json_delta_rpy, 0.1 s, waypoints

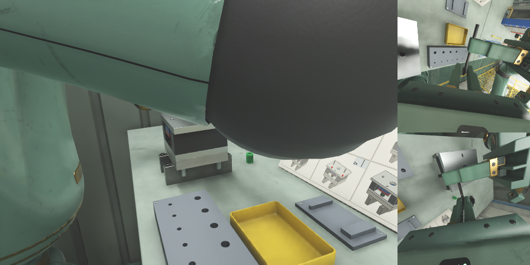R 472 -29 274, -1 71 -71, 0 71 71, 5. L 415 -31 263, 0 -70 -71, 0 -71 70, 16. Base. Camera 265 -479 287, 26 92 -27, 95 -29 -7

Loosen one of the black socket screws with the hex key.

{"right": {"position": {"x": 0.0, "y": 0.0, "z": 0.1}, "rotation": {"roll": -0.3, "pitch": -0.4, "yaw": 0.5}, "grip": 0.00}, "left": {"position": {"x": 0.3, "y": 0.1, "z": -0.4}, "rotation": {"roll": 0.3, "pitch": 0.3, "yaw": 0.2}, "grip": 0.00}, "base": {"forward": -0.2, "left": -0.4, "turn_left": 0.0}}
